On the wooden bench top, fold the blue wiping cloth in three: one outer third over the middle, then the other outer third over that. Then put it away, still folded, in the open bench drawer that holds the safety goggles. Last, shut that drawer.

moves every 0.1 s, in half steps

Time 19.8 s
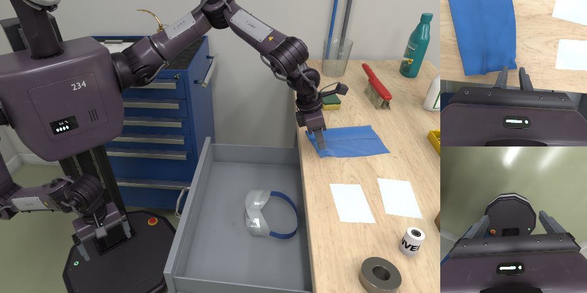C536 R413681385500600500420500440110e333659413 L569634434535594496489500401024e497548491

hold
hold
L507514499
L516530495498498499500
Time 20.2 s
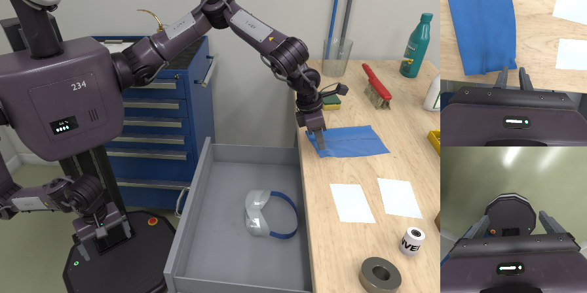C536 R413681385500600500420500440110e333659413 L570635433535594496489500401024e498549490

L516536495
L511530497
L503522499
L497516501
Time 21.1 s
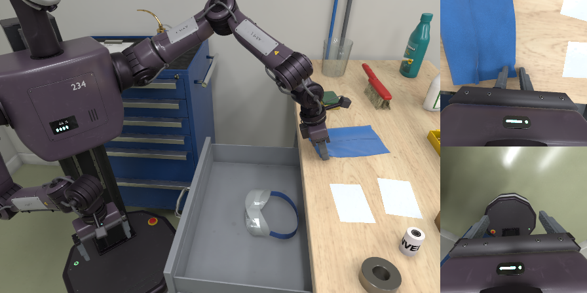C536 R413681385500600500420500440110e333659413 L573643432535594496489500401024e500552487

hold
hold
hold
hold
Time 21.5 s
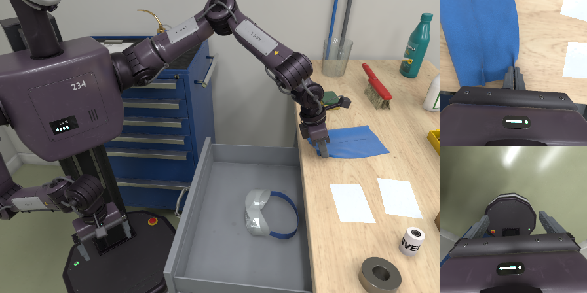C536 R413681385500600500420500440110e333659413 L573643432535594496489500401002e500552487

hold
L497500501
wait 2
L498484508504504500500
L499470515507510499500
L497458526507518499500
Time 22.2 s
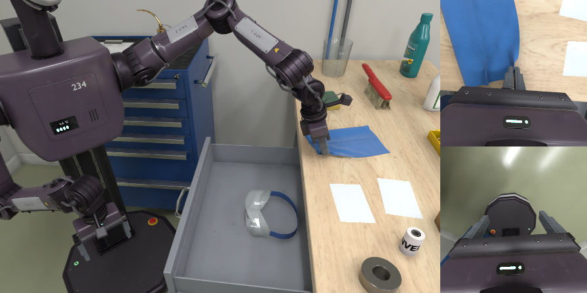C536 R413682385500600500420500440110e333659413 L573640434535594497486502401002e499551487

L494454540508522502500
L492460553501520507500
L490474556493518512500
L490492553484510517500
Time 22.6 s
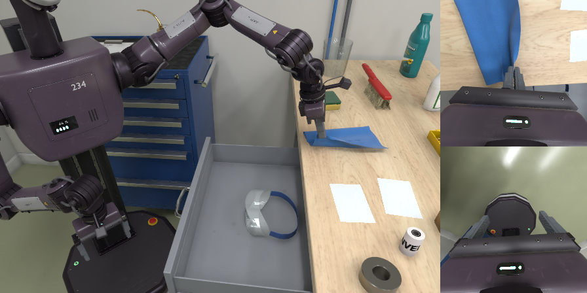C536 R413681385500600500420500440110e333659413 L572632445530595492470502405002e496549498

L488506544479502518500
L487514536476498519500
L487518534474496518500
L485520528475496516500
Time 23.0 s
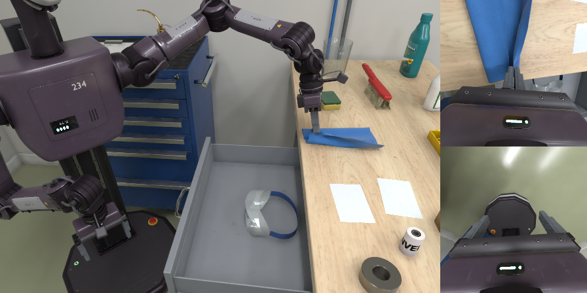C536 R413681385500600500420500440110e333659413 L570636453516595475472480406002e495557510

L488520523477496513500
L490518519481496510500
L491514513486496509500
L494506508493498505500
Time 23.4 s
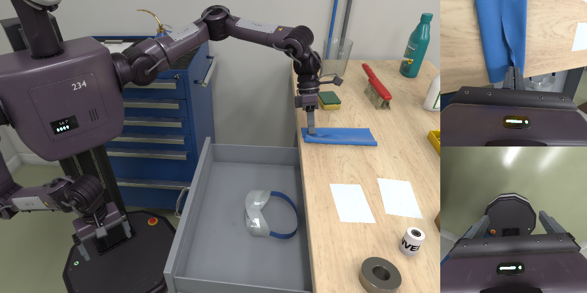C536 R413681385500600500420500440110e333659413 L568640457509592461477464409002e494566517

hold
hold
hold
hold
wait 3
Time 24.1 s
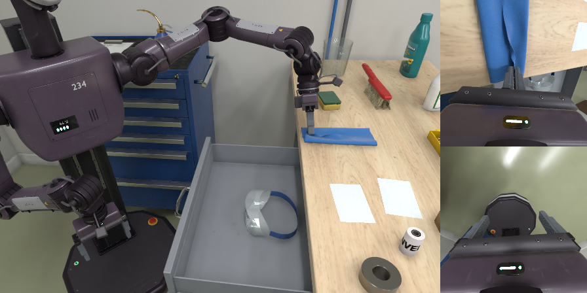C536 R413681385500600500420500440110e333659413 L568640458508591460478463410002e494567518

L497490496506502494500
L499482488512502490500
L501474480520502488500
L504472475524504485500
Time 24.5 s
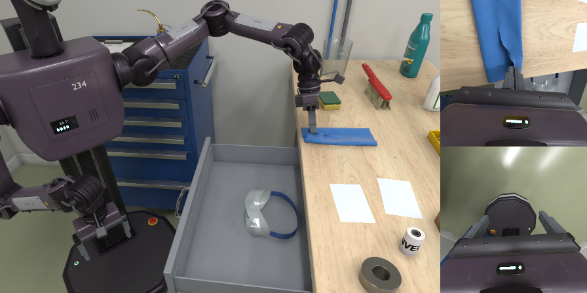C536 R413681385500600500420500440110e333659413 L569636455515595471474476407002e494561514

L504472471525506484500
L508476468524504481500
L509482462525502479500
L508488459524500481500
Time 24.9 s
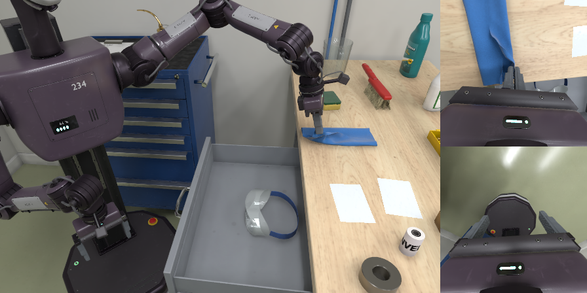C536 R413681385500600500420500440110e333659413 L571632446527596489470498405002e495551503

L506502451516492483500
L503518447507482488500
L500530457499480493500
L498532470493480496500
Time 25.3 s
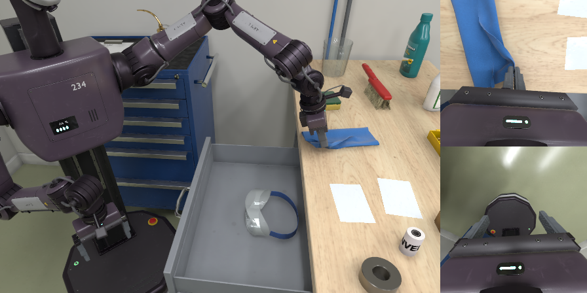C536 R413682385500600500420500440110e333659412 L573637436535594497482504402002e498549490

L495528484492484498500
L493522496493488501500
L494512499
L496502500498498499500
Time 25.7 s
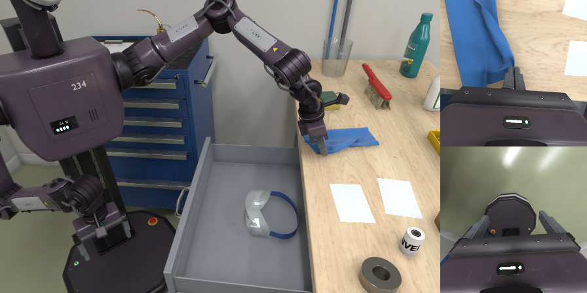C536 R413681385500600500420500440110e333659412 L572642434535593496489500401002e499552489

hold
hold
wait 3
L500498500
hold
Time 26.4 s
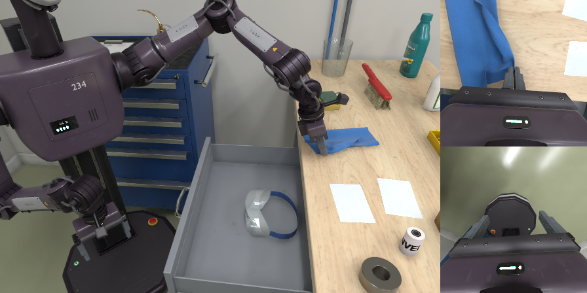C536 R413681385500600500420500440110e333659413 L572642434536593496490500401002e499552489

hold
hold
L495482509494498499500
L495466518487494495500
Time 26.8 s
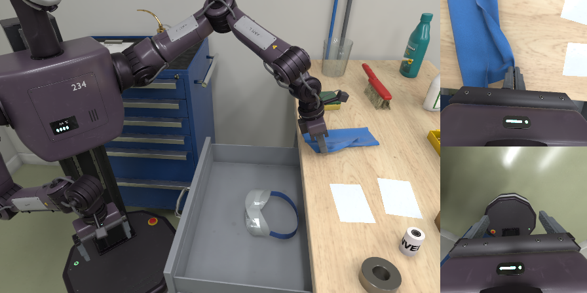C536 R413682385500600500420500440110e333659413 L572640435537593493491496401002e499552492

L494458533480490491500
L493458544475488491500e485544601
L494470537480490494500e489560585
L495484527488492493500
